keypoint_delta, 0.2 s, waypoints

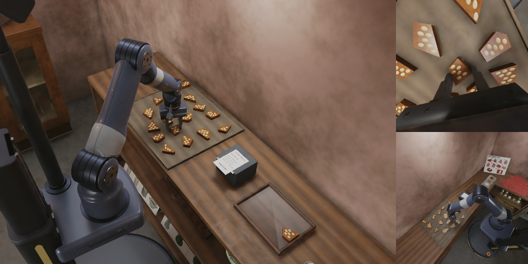R -107 1099 1169, 0 100 0, -98 0 -21, 43. Base. Camera 1130, 0 69 72, 100 0 0

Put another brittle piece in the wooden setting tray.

R499469499497500499506500501 B500500500
